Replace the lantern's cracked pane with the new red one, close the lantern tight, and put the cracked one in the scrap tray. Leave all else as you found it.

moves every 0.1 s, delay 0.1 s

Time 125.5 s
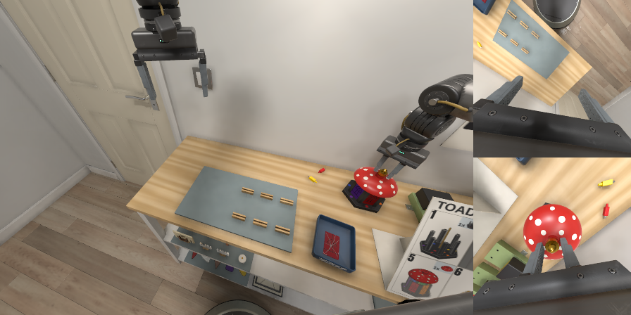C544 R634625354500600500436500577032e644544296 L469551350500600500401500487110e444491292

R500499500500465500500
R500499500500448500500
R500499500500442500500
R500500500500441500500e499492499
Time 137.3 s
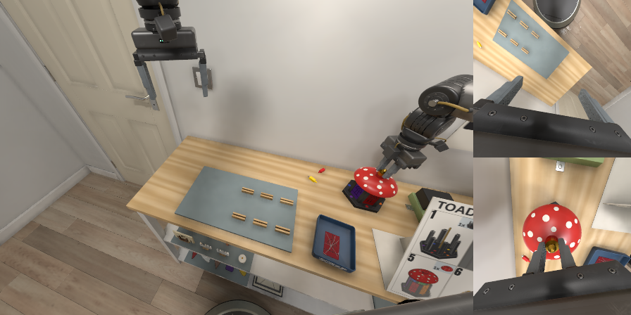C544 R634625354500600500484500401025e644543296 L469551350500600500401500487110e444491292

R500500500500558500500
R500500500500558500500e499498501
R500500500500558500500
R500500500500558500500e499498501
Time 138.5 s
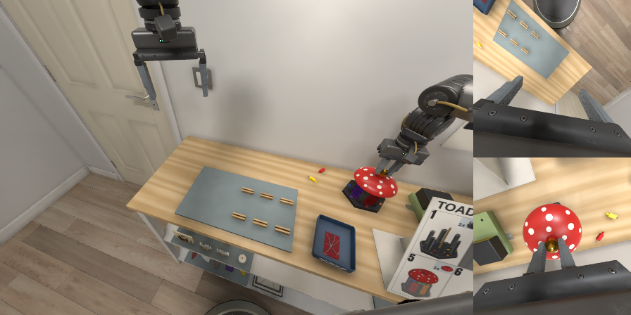C544 R634625354500600500407500536024e644543296 L469551350500600500401500487110e444491292

hold
hold
R500500500500501500531
hold
hold
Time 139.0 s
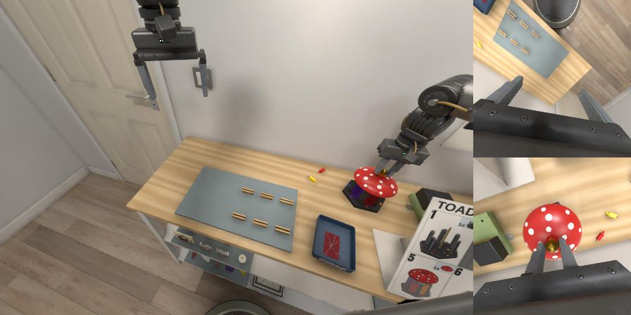C544 R634625354500600500407500537042e644543296 L469551350500600500401500487110e444491292

hold
hold
hold
R499495499
R499488499e499489498
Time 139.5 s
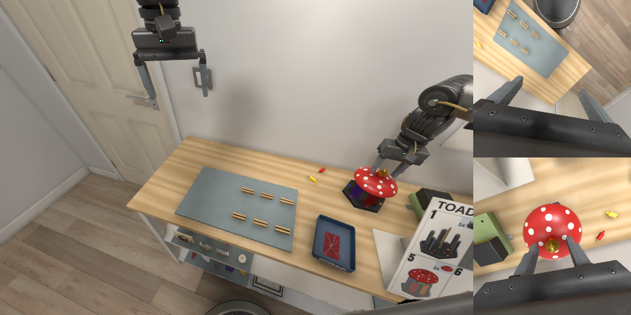C544 R634625354500600500407500537055e644543296 L469551350500600500401500487110e444491292

R500478500e498482497
R500469500e496478498
R499465500e495478499
R499466500e494476498
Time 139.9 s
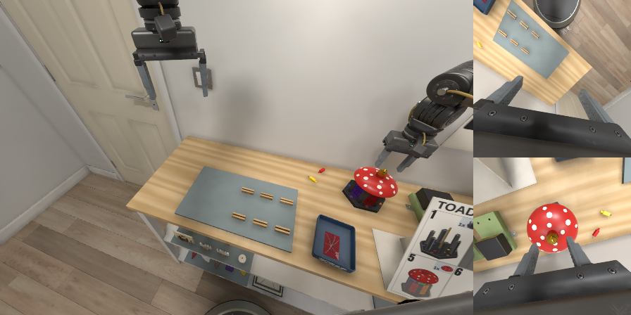C544 R634614354500600500407500537055e643535295 L469551350500600500401500487110e444491292

R500471500e494477498
R501479500e494482499
R501486500e496489499
Re498495500
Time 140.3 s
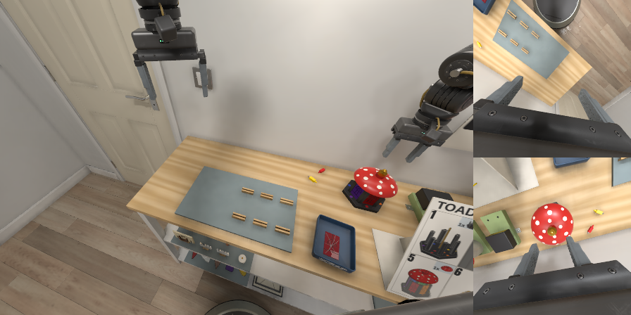C544 R634604354500600500407500537055e641528295 L469551350500600500401500487110e444491292

hold
hold
hold
hold
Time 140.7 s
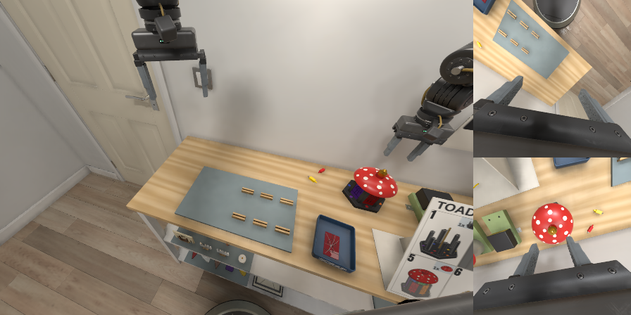C544 R634604354500600500407500537055e641528295 L469552350500600500401500487110e444491292

hold
hold
hold
hold
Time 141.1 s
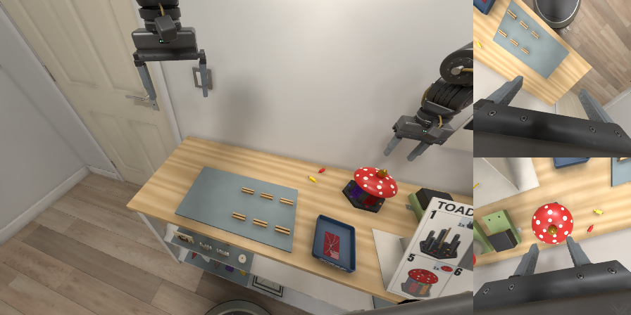C544 R634604354500600500407500537055e641528295 L469552350500600500401500487110e444491292

hold
hold
hold
hold
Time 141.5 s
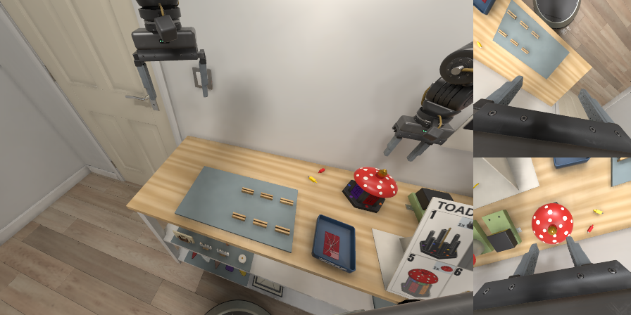C544 R634604354500600500407500537055e641528295 L469552350500600500401500487110e444491292

done
